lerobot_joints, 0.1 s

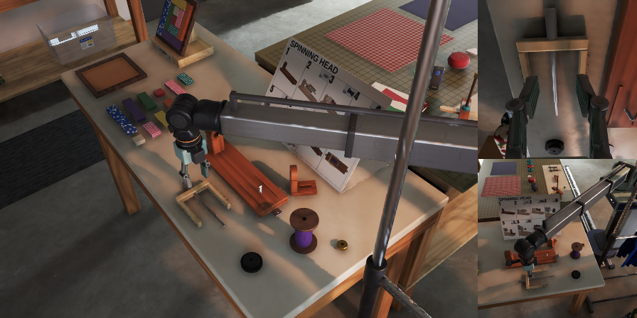R joints -40 91 298 272 0 -91 38, 839 661 92, 0 0 -100, 3 -100 0, 45. Torso joints 655. Camera 8 1016 1011, 62 -37 -70, -57 -82 -7
{"j1.pos": -39.9, "j2.pos": 90.8, "j3.pos": 298.3, "j4.pos": 271.8, "j5.pos": 0.1, "j6.pos": -91.0, "j7.pos": 38.3, "grip.pos": 47, "t1.pos": 655.0}

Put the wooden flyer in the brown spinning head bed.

{"j1.pos": -40.1, "j2.pos": 90.7, "j3.pos": 297.9, "j4.pos": 274.2, "j5.pos": 0.1, "j6.pos": -90.9, "j7.pos": 38.2, "grip.pos": 50, "t1.pos": 655.0}
